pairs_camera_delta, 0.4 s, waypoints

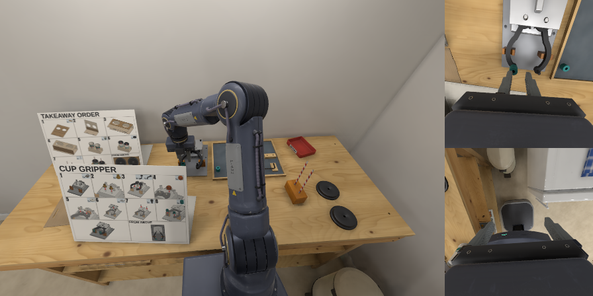R 406 368 240, 0 71 71, 11 70 -70, 110. L -169 50 763, 0 70 71, 100 -6 5, 28. Base. Head 84 45. Camera 684, 0 -71 -71

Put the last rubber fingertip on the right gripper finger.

R: position x=+0 y=+0 z=+0 rotation rx=+0.1 ry=+0.0 rz=+0.0 | L: position x=+45 y=-12 z=-4 | base forward=+0 left=+0 turn_left=+0.0
